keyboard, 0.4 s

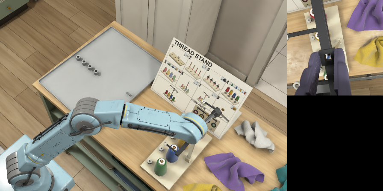R 234 1147 579, 33 87 38, 76 0 -65, 21. Base. Camera 1464, 2 84 54, 100 -2 0

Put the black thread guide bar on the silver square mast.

> f4 w1 x21
